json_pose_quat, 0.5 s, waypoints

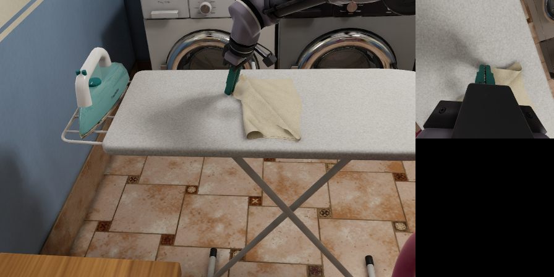R 749 592 894, 16 26 -95, 86 -51 1, 2. Camera -301 474 1554, 78 14 -62, 12 -99 -8
{"arm": {"position": [0.749, 0.592, 0.894], "rotation": [0.074, -0.859, -0.488, -0.137], "gripper": 0.002}}

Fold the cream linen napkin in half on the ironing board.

{"arm": {"position": [0.751, 0.590, 0.900], "rotation": [0.073, -0.864, -0.480, -0.137], "gripper": 0.000}}
